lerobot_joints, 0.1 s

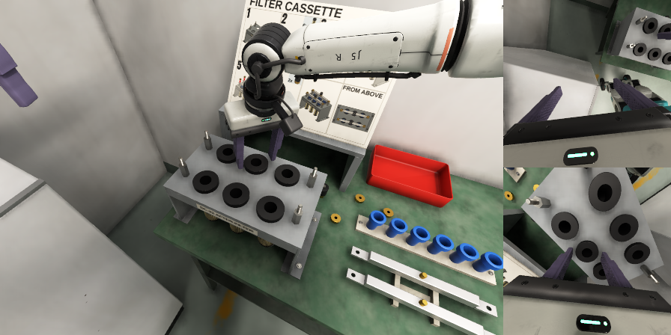R joints 105 8 -110 80 -78 69 -132, 517 13 197, 14 6 -99, -37 93 0, 70. L joints -17 125 35 94 125 -99 23, 400 389 427, 0 0 -100, 0 -100 0, 128. Torso joints 406. Base. Head 3 49. Camera 148 4 592, 65 4 -76, 5 -100 0
{"right_j1.pos": 104.7, "right_j2.pos": 7.6, "right_j3.pos": -110.1, "right_j4.pos": 80.0, "right_j5.pos": -78.4, "right_j6.pos": 69.4, "right_j7.pos": -132.5, "right_grip.pos": 55, "left_j1.pos": -17.4, "left_j2.pos": 125.3, "left_j3.pos": 34.9, "left_j4.pos": 93.7, "left_j5.pos": 124.8, "left_j6.pos": -99.4, "left_j7.pos": 22.8, "left_grip.pos": 100, "t1.pos": 406.4, "forward.pos": 0.0, "left.pos": 0.0, "turn_left.pos": 0.0, "pan.pos": 3.1, "tilt.pos": 49.3}

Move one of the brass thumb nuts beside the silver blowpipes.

{"right_j1.pos": 107.3, "right_j2.pos": 8.1, "right_j3.pos": -108.0, "right_j4.pos": 79.5, "right_j5.pos": -76.2, "right_j6.pos": 72.6, "right_j7.pos": -133.6, "right_grip.pos": 55, "left_j1.pos": -17.5, "left_j2.pos": 125.3, "left_j3.pos": 34.9, "left_j4.pos": 93.7, "left_j5.pos": 124.8, "left_j6.pos": -99.4, "left_j7.pos": 22.8, "left_grip.pos": 100, "t1.pos": 406.4, "forward.pos": 0.0, "left.pos": 0.0, "turn_left.pos": 0.0, "pan.pos": 3.3, "tilt.pos": 49.3}
